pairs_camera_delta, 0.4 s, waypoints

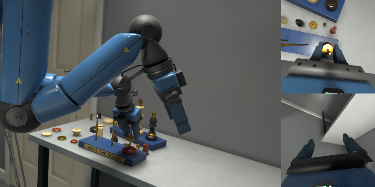R 91 64 686, 36 90 25, -10 -23 97, 94. L -33 154 1084, 15 81 57, 85 18 -49, 36. Base. Camera 467, 10 -98 -19

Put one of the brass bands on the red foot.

R: position x=+0 y=+0 z=+0 | L: position x=-3 y=+33 z=+7 grip=+14 | base forward=+0 left=+0 turn_left=+0.0
